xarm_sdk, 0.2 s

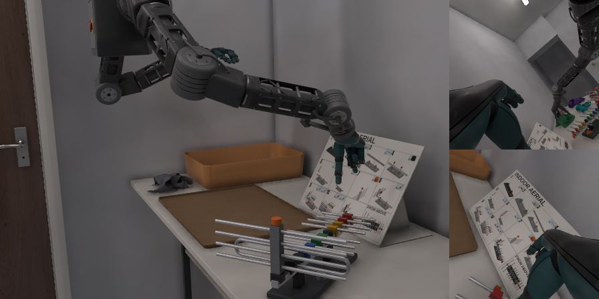R 520 -477 208, 4 0 -100, 77 63 3, 72, tips 15 -13 123, 15 105 124, 6 44 74, -10 40 66. L 359 121 459, 25 -66 -71, -24 67 -70, 96, tips 15 12 123, 21 -106 124, 4 -106 125, -13 -107 122. Base. Camera -186 -1776 579, 27 94 -20, 96 -28 -4
right.set_servo_cartesian([519.5, -477.1, 207.9, 178.3, 1.2, 129.3])
right.set_gripper_position(639)
right.move_thumb(15.0, -12.6, 122.8)
right.move_index(15.3, 105.4, 123.8)
right.move_middle(6.0, 43.9, 74.4)
right.move_ring(-10.3, 40.2, 65.8)
left.set_servo_cartesian([358.9, 121.3, 459.2, -135.3, 0.2, -159.8])
left.set_gripper_position(850)
left.move_thumb(15.1, 12.0, 123.1)
left.move_index(21.1, -105.7, 124.2)
left.move_middle(4.0, -106.2, 125.3)
left.move_ring(-12.5, -106.9, 121.5)
base.move(0.0, 0.0, 0.0)

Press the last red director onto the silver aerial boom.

finish()
